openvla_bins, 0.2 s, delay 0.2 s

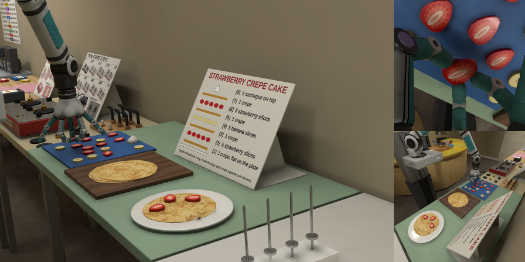R -415 33 1866, 6 96 27, 26 24 -93, 29, tips 0 -25 133, 105 -34 136, 13 17 132, -13 17 133, -104 -34 136. Base. Camera 544, -6 -96 -26

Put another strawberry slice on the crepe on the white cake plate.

148 135 97 129 130 129 41 128 128 128 128 128 128 128 128 128 128 128 128 128 128 128 128 128 128
